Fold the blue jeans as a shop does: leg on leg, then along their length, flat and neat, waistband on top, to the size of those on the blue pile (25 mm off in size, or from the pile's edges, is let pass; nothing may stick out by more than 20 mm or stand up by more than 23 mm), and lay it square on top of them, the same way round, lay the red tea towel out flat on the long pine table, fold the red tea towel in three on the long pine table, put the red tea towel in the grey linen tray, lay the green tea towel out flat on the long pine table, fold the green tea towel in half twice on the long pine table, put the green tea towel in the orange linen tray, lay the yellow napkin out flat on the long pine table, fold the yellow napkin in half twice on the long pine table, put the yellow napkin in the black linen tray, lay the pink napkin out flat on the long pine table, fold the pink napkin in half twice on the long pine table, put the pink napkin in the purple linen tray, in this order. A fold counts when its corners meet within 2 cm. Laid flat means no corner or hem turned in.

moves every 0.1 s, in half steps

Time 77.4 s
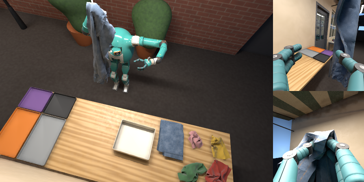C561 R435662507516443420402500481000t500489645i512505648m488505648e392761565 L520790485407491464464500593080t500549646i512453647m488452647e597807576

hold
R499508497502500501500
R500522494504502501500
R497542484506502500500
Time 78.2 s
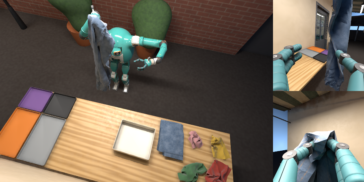C561 R433685501514455412401501484000t500489645i512505648m488505648e383771560 L520790484407491464464500593080t500549646i512453647m488452647e597807576

R492596472518504503500
R488596473518504503500e470548482
R484596472518504502500
R482594471518506502500
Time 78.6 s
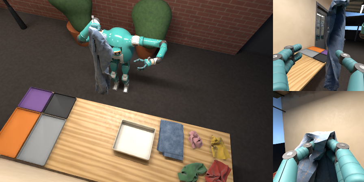C561 R430706495512468406401502487000t500489645i512505648m488506648e376781556 L520790484407491464464500593080t500549646i512453647m488452647e597807576

R484596470518506503500
R489598469518504503500
R493596468518504502500
R493594468518504502500
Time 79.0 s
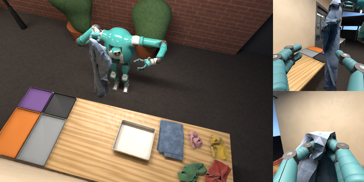C561 R428729488509481402400502491000t500489645i512505648m488506648e370791554 L520790484407491464464500593080t500549646i512453647m488452647e597807576

R494592473518504502500
R492594472518504503500e488544490
R491594470518504503500
R489596469518504502500
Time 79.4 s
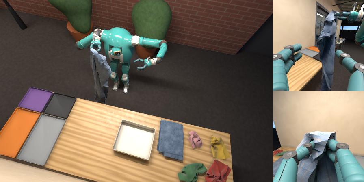C561 R426750481506495400400501494000t500489645i512505648m488506648e367801552 L520790484407491464464500593080t500549646i512453647m488452647e597807576

R489588476516504501500
R492578479516504503500
R495564482514504502500
R500544485510502501500
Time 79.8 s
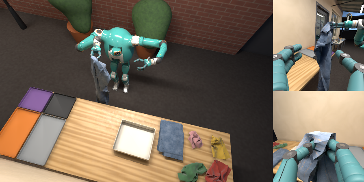C561 R424767476504506400400501496000t500489645i512505648m488506648e365808552 L520790484407491464464500593080t500549646i512453647m488452647e597807576

R501532490506502502500
R501516496
hold
hold
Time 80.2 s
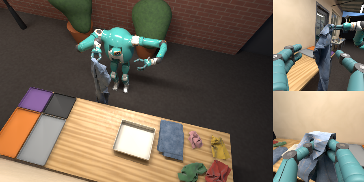C561 R424770475503508400400500497000t500489645i512505648m488506648e365810552 L520790484407491464464500593080t500549646i512453647m488452647e597807576

hold
R500496500
hold
hold
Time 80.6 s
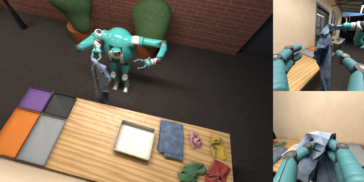C561 R424770475503508400400500497000t500489645i512505648m488506648e365810552 L520790484407491464464500593080t500549646i512453647m488452647e597807576

hold
hold
E490502
E465509
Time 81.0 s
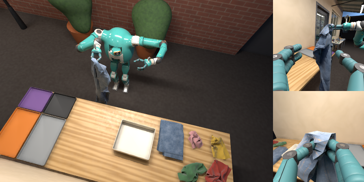C561 R424770475503508400400500497000t500489645i512505648m488506648e365810552 L520790484407491464464500593080t500549646i512453647m488452647e597807576

E433518
E407525
E398528
E411524
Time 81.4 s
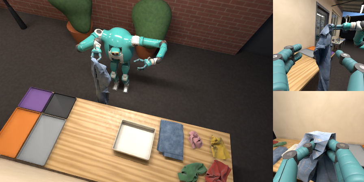C561 R424770475503508400400500497000t500489645i512505648m488506648e365810552 L520790484407491464464500593080t500549646i512453647m488452647e597807576

E441516
R500498502500500502500
hold
R500496502500500500500
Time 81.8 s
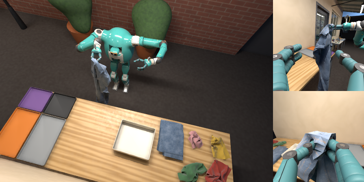C561 R424770475503508400400500497000t500489645i512505648m488506648e365809552 L520790484407491464464500593080t500549646i512453647m488452647e597807576

hold
hold
hold
hold
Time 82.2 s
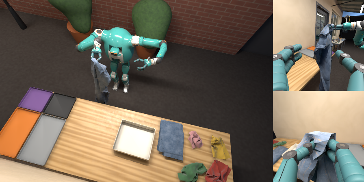C561 R424770475503509400400500497000t500489645i512505648m488506648e365809552 L520790484407491464464500593080t500549646i512453647m488452647e597807576

hold
hold
hold
hold
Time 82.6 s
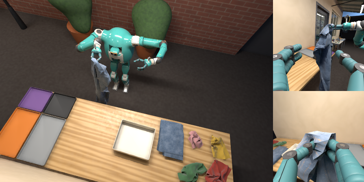C561 R424770475503509400400500497000t500489645i512505648m488506648e365809552 L520790484407491464464500593080t500549646i512453647m488452647e597807576

hold
hold
hold
hold
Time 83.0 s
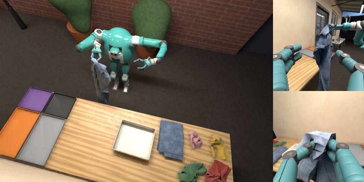C561 R424770475503509400400500497000t500489645i512505648m488506648e365809552 L520790484407491464464500593080t500549646i512453647m488452647e597807576

hold
hold
hold
hold
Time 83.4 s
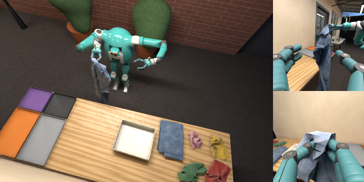C561 R424770475503509400400500497000t500489645i512505648m488506648e365809552 L520790484407491464464500593080t500549646i512453647m488452647e597807576

hold
hold
hold
hold
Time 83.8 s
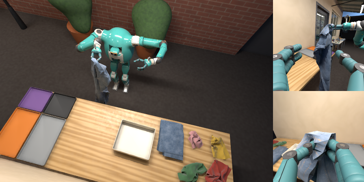C561 R424770475503509400400500497000t500489645i512505648m488506648e365809552 L520790484407491464464500593080t500549646i512453647m488452647e597807576

hold
hold
hold
hold
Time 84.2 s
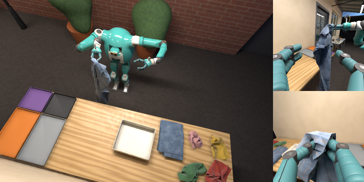C561 R424770475503509400400500497000t500489645i512505648m488506648e365809552 L520790484407491464464500593080t500549646i512453647m488452647e597807576

hold
hold
hold
hold
